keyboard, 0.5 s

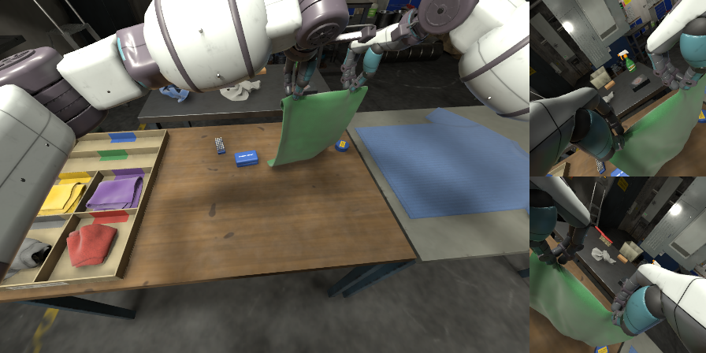R 258 279 576, -2 99 10, -42 -10 90, 0, tips 23 54 151, 30 73 154, 6 69 153. L 85 278 530, -2 99 10, 9 10 -99, 0, tips 23 -52 151, 30 -74 154, 5 -72 153. Base. Head -6 50. Camera 1405, 0 77 64, 100 0 0

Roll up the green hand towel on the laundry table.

R> d17 f73 s69 k4 l1 L> d21 f74 s67 k4 l1
